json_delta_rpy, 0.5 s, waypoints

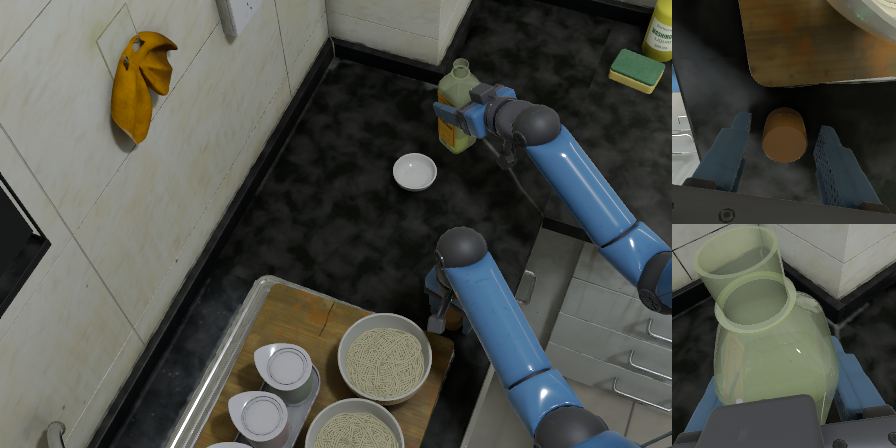R 607 -513 158, 74 -45 -50, -50 -86 3, 66. L 480 -161 29, 0 0 -100, 97 -23 0, 55. Camera 332 459 1358, 26 -46 -85, -91 -40 -7

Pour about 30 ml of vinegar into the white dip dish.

{"right": {"position": {"x": -1.1, "y": 0.3, "z": 4.9}, "rotation": {"roll": -11.8, "pitch": 6.8, "yaw": -0.4}, "grip": 0.59}, "left": {"position": {"x": 31.7, "y": -33.0, "z": 62.5}, "rotation": {"roll": -3.0, "pitch": -5.4, "yaw": -7.2}, "grip": 0.92}}
